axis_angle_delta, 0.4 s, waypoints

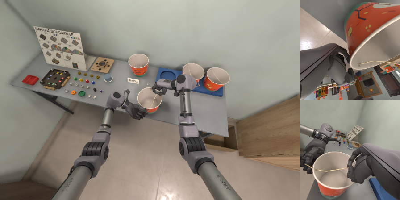R 612 -38 960, -13 40 -91, 59 77 25, 0, tips 14 42 108, 21 48 109, 5 45 62, -12 43 56, -28 40 51. L 491 15 919, -31 -93 17, 16 12 98, 5, tips 15 -32 109, 22 -60 109, 5 -44 74, -11 -40 66, -27 -38 59. Base. Head 0 62. Camera 224 0 1596, 47 0 -88, 0 -100 0

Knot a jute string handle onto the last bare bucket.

right position: 0.0 0.0 0.0; thumb: 0.3 0.8 -0.4; index: -0.1 -0.8 -0.5; middle: 0.0 0.0 0.1; ring: 0.0 -0.1 0.0; little: 0.0 -0.1 0.1
left position: 0.0 -0.5 0.6; rotation: 0.12 0.94 -0.31 0.1; gripper: 0.5; thumb: 0.0 0.0 0.0; index: 0.0 0.0 0.0; middle: 0.0 0.0 0.0; ring: 0.0 0.0 0.0; little: 0.0 0.0 0.0
base: 0.0 0.0 0.0
